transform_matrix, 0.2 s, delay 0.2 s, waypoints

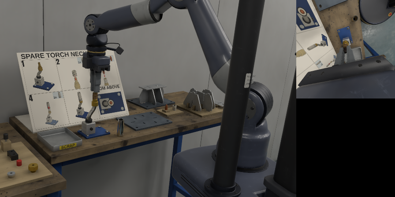R 500 309 174, 0 0 -100, -97 -23 0, 11. Base. Camera -654 675 513, 86 -43 -29, -43 -90 8
matrix: 0.233 -0.972 -0.004 0.500 -0.972 -0.233 -0.003 0.309 0.002 0.004 -1.000 0.174; gripper: 0.011
base: 0.000 0.000 0.000

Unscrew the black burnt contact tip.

matrix: 0.406 -0.914 -0.007 0.501 -0.914 -0.406 0.001 0.310 -0.004 0.006 -1.000 0.174; gripper: 0.000
base: 0.001 0.000 0.000
